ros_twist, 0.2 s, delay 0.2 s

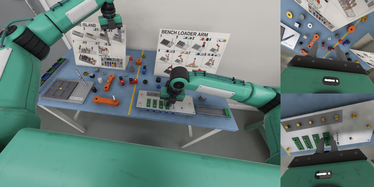R 443 -104 43, 0 0 -100, 0 -100 0, 21. L 713 245 243, 0 0 -100, 44 -90 0, 60. Base. Camera 129 10 549, 58 8 -81, 14 -99 0

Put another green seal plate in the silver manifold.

right_twist: {linear: {x: -0.004, y: 0.001, z: -0.011}, angular: {x: 0.00, y: 0.00, z: 0.00}}
right_gripper: {position: 0.036}
left_twist: {linear: {x: 0.000, y: 0.000, z: 0.000}, angular: {x: 0.00, y: 0.00, z: 0.00}}
left_gripper: {position: 0.060}
cmd_vel: {linear: {x: 0.000, y: 0.000}, angular: {z: 0.00}}
